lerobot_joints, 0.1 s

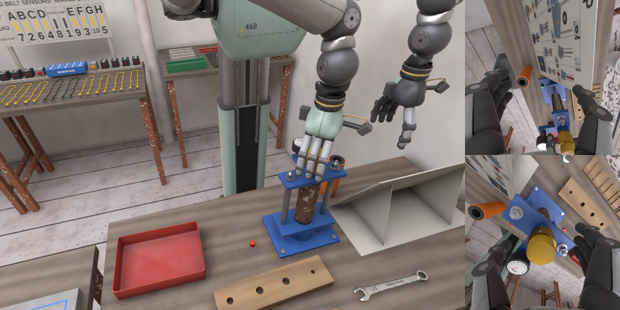R joints 112 6 -118 100 -62 17 -133, 482 7 307, -1 0 -100, 72 -70 -1, 106, tips 0 -63 145, 23 61 147, 0 61 147, -23 61 147. L joints 115 48 -119 122 -74 9 -36, 451 243 329, 0 0 -100, 96 -28 0, 103, tips 0 61 146, 23 -62 147, 0 -60 147, -23 -61 147. Torso joints 854. Base. Camera 927 -318 734, -76 19 -62, 26 96 -3
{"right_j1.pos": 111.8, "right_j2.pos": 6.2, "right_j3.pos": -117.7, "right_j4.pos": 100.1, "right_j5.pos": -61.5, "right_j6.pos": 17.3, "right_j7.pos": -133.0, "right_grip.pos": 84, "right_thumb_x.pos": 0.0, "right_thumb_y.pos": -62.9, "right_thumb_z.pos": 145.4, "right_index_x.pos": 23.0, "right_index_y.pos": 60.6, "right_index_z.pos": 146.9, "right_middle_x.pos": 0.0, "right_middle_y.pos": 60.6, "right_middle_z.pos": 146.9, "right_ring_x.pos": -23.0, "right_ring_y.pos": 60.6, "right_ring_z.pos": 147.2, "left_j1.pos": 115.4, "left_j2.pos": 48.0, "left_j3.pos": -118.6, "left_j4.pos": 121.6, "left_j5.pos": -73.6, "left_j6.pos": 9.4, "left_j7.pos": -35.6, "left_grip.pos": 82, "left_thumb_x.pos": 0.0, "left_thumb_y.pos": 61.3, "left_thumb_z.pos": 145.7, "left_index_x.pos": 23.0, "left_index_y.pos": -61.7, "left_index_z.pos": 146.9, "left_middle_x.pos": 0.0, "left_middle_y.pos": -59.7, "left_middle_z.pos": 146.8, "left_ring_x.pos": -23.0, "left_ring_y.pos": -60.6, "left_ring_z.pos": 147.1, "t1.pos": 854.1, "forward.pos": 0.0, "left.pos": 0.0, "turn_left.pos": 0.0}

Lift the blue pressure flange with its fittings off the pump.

{"right_j1.pos": 109.5, "right_j2.pos": 5.7, "right_j3.pos": -118.9, "right_j4.pos": 99.6, "right_j5.pos": -60.3, "right_j6.pos": 14.8, "right_j7.pos": -133.1, "right_grip.pos": 72, "right_thumb_x.pos": 0.0, "right_thumb_y.pos": -56.9, "right_thumb_z.pos": 145.4, "right_index_x.pos": 23.0, "right_index_y.pos": 49.6, "right_index_z.pos": 146.9, "right_middle_x.pos": 0.0, "right_middle_y.pos": 49.6, "right_middle_z.pos": 146.9, "right_ring_x.pos": -23.0, "right_ring_y.pos": 50.7, "right_ring_z.pos": 147.2, "left_j1.pos": 115.5, "left_j2.pos": 48.1, "left_j3.pos": -118.6, "left_j4.pos": 121.8, "left_j5.pos": -73.7, "left_j6.pos": 9.4, "left_j7.pos": -35.5, "left_grip.pos": 71, "left_thumb_x.pos": 0.0, "left_thumb_y.pos": 56.3, "left_thumb_z.pos": 145.7, "left_index_x.pos": 23.0, "left_index_y.pos": -51.7, "left_index_z.pos": 146.9, "left_middle_x.pos": 0.0, "left_middle_y.pos": -48.7, "left_middle_z.pos": 146.8, "left_ring_x.pos": -23.0, "left_ring_y.pos": -50.6, "left_ring_z.pos": 147.1, "t1.pos": 854.3, "forward.pos": 0.1, "left.pos": -0.1, "turn_left.pos": 0.0}
